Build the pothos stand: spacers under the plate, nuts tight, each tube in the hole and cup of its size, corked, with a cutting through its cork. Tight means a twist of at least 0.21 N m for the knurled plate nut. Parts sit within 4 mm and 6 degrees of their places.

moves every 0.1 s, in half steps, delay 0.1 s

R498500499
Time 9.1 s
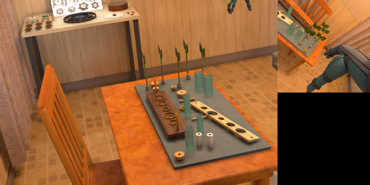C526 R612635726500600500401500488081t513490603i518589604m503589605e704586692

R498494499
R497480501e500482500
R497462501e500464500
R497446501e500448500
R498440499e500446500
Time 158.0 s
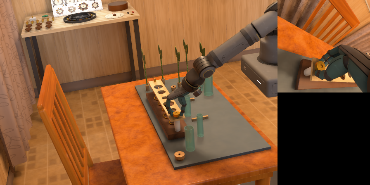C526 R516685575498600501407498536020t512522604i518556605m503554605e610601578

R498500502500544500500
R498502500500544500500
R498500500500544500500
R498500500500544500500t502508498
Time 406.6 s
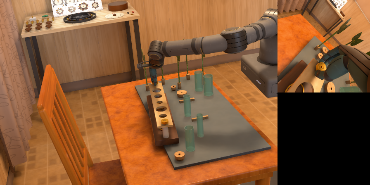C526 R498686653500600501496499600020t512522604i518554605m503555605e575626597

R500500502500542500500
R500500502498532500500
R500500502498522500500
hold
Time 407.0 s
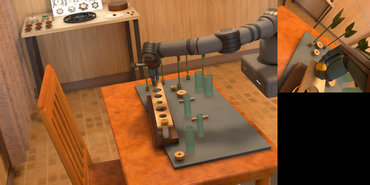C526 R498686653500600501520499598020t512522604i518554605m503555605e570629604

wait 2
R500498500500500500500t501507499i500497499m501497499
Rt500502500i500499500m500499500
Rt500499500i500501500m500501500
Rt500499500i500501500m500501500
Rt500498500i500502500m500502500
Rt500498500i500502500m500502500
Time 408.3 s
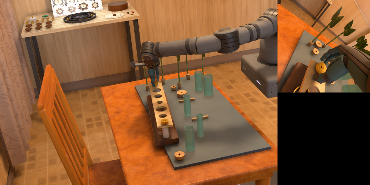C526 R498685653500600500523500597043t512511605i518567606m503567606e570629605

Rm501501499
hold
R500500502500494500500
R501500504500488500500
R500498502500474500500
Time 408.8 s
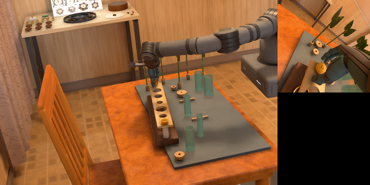C526 R498686653500600500521500598048t513509605i517569606m504570605e570629605

R502498500500462500500
R502496500500448500500e531488453
R502496502500440500500
R502496502500434500500
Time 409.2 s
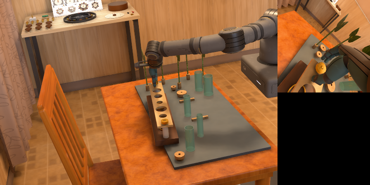C526 R498685653500600500497500600048t513509605i517569606m504570605e573627599

R502496502500432500500
R502498500500432500500
R502498502502432500500e516442491
R500500502500432500500e509430506
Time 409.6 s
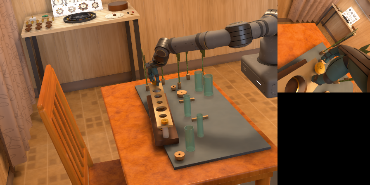C526 R498685653500600500458500591048t513509605i517569606m504570605e578620594

R500500502500434500500e501416524
R500500502500436500500e496402548
R500500502500438500500e492394571
R502500502500440500500e490398592
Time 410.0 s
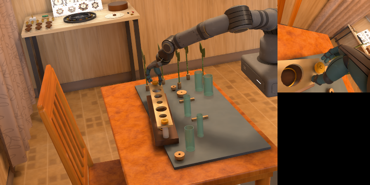C526 R499685653500600500426500568048t513509605i517569606m504570605e579607597

R500498502500444500500e492404610
R500498502500446500500e494418620
R498496500500448500500e497434623
R498496500500446500500e501454612
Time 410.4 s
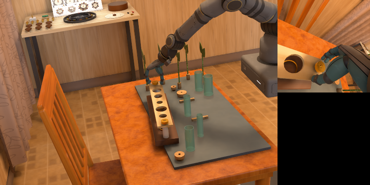C526 R499685653500600500408500540048t513509605i517569606m504570605e577590614

R498496500500444500500
R500496502500440500500
R500498502500436500500t500501500
R500498502498434500500t500506500i500497500m500499500
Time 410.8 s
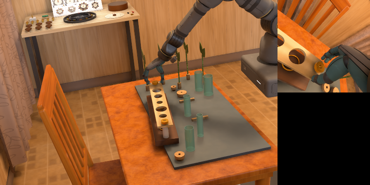C526 R499685653500600500400500508048t513509605i517569606m504570605e577584630

R500500502498432500500t500502500i500499500m500498500
R502500500498432500500t500503500i500498500
R502502500500432500500t500507499i500496499m500497500
R502502500500432500500t500501500i500499500m499500500
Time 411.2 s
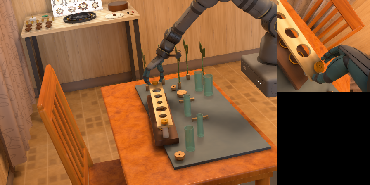C526 R499685653500600500405499467043t513512605i517567606m504568605e575586636

R502504500500432498500t500504500i500497500m500498500
R502504500500438498500t500499500i500499500m500498500
R500502500500448500500t500502500i500498500m500499500
R500500500500462500500t500499500m500498500
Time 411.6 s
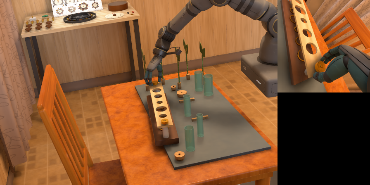C526 R499685653500600500425500433037t513515604i517564605m504566605e572591641

R500500502498474500500
hold
R500500500500494500500
hold
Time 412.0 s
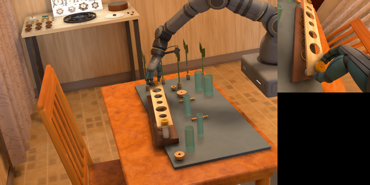C526 R499685653500600499436500423036t513515604i517564605m504564605e570595644

hold
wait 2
R500500498
hold
hold
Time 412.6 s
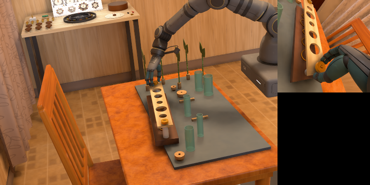C526 R499685653500600500437500423036t513515604i517564605m504564605e570595644

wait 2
Rt500504500i500495500m500495500
hold
Rt500504500i500495500m500495500
Rt500504500i500494500m500495500
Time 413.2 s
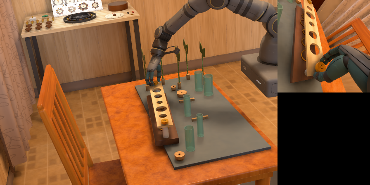C526 R499685653500600500437500423030t513517604i517560605m504561605e570595644

Rt500504500i500495500m500495500
Rt500504500i500494500m500495500
Rt500499500i500499500m500495500
Rt500501500i500497499m499500500
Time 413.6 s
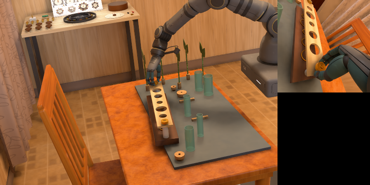C526 R499685652500600500437500423023t513519605i517555606m504554605e570595644

Rt500506499i500495499m500500499
Rt500511498i500493498m500499499
hold
Ri500493498m500497499
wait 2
R500498502500504500500
R502498502500510500500e502494491
R502498502500520500500e505488487
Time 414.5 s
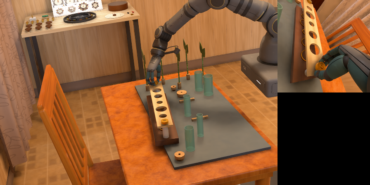C526 R499685653500600500436500423021t513521605i518554606m503554605e570595643

R502500502500532500500e509482484
R502500500500542500500t501509498i499492498e513476483
R500500502500548500500t502510498m500496499e514472481
R500500502500552500500e516474480
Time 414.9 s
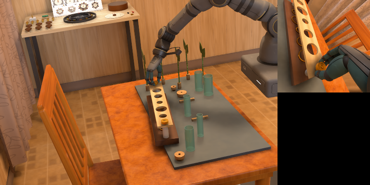C526 R499685652500600500422500437020t512522604i518554606m503555605e571592641

R500500502500552500500e516474478
R500500502500554500500
R500498502500552500500
R500500502500554500500
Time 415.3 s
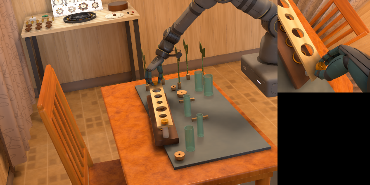C526 R499686652500600500407500465020t513522605i518555606m503555605e574587637

R500500502500552500500
R502500500500554500500
R502500500500552500500
R502500502500550500500
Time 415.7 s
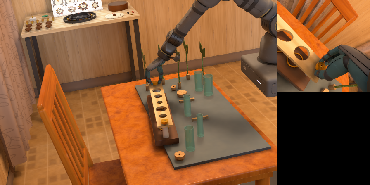C526 R499685652500600499400500496020t513522605i518555606m503555605e576585634

R502500502500548500500
R500500502500544500500e503502467
R500500500502542500500e501512445
R500500500502538498500
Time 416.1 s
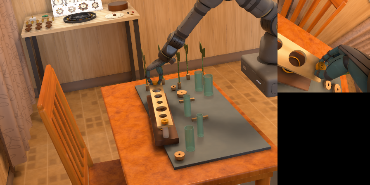C526 R499686652499600499403500524020t514522605i518555606m503555605e577584630

R502500502502538498500
R502500502500538500500
R502502502500540500500
R500502502500540500500
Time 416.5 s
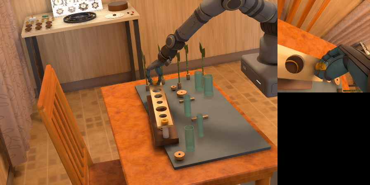C526 R499685652500600500411500546020t514522605i518555606m503555605e577589615

R500502500502542500500
R500500500502546500500
R502500500502550500500
R502500500500552500500
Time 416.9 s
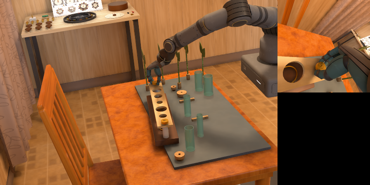C526 R499685652499600500426500567020t514522605i518555606m503555605e578602600

R502502500500552500500
R502502502500552498500
R502500502502552498500
R502500502502554498500
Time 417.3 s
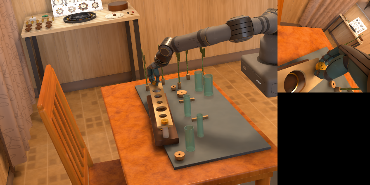C526 R498685653499600500450500586020t514522605i518555606m503555605e579615593

R502500500500554500500
R502500500500554500500
R502500502500554500500e480536522
R502500502500552498500
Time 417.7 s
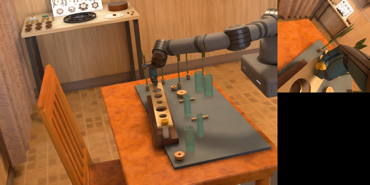C526 R498685653499600500480499598020t514522605i518555606m503555605e577623594

R502500502500552498500
R502500502500548498500
R502500500500542500500
R502500500500532500500
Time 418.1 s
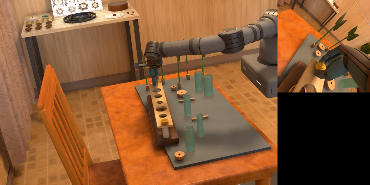C526 R498686653500600501510499599020t514522605i518555606m503555605e573628600

R500500500498522500500t499508498
R502500500498512500500
hold
hold
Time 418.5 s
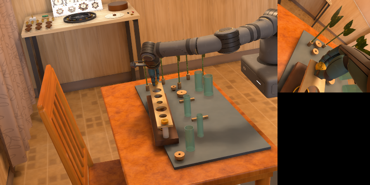C526 R498686653500600501523499597020t514522605i518554606m503555605e570629604

hold
Rt500504499i500496499m501498499
Rt500501500i500499500m500499500
Rt500499500i500501500m500501500
Rt500498500i500502500m500502500
Rt500498500i500502500m500503500
Rt500497500i499502500m500503500
Rt499493500i499510499m500508500
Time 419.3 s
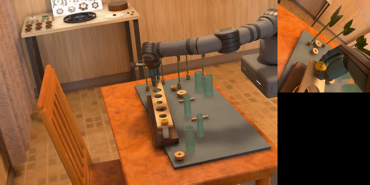C526 R499686653500600501523499597025t514519605i518557606m503557605e570629604

Rt499489500i499516499m500512500
Rt499492500i500511499
Ri500504500
hold
